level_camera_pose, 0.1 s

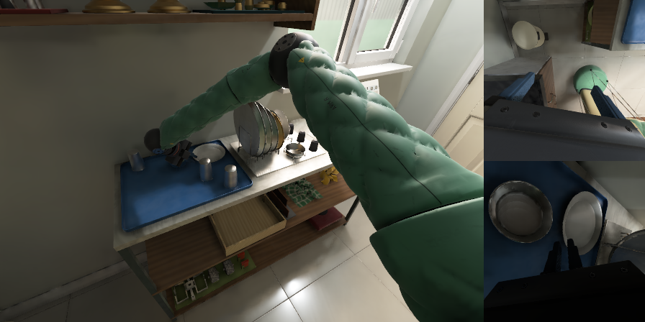R -215 525 688, 37 77 52, 44 -64 62, 13. L -590 262 179, 0 100 0, 98 0 21, 110. Base. Camera 571, 0 62 79, 100 -1 0
R446631422537577552544436562013 L352565295500600500598500521110 B500500500

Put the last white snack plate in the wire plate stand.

R447632423
